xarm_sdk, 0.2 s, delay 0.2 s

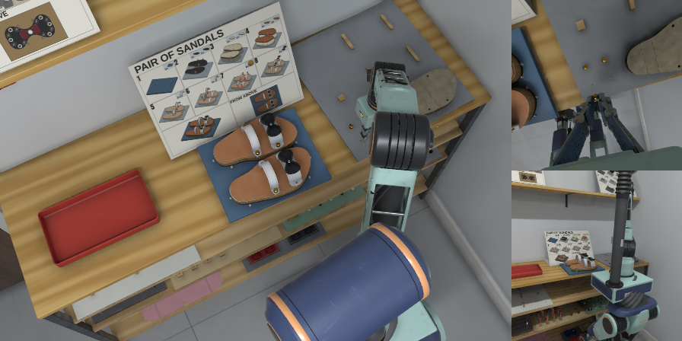R 380 -231 81, 0 0 -100, -3 -100 0, 12. Base. Camera -124 277 1428, 38 -13 -92, -44 -90 -5
arm.set_servo_cartesian([380.4, -231.5, 80.7, 179.9, -0.2, -1.9])
arm.set_gripper_position(73)
base.move(0.0, 0.0, 0.0)

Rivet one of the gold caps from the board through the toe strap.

arm.set_servo_cartesian([359.3, -171.9, 91.7, 180.1, 0.1, -1.9])
arm.set_gripper_position(42)
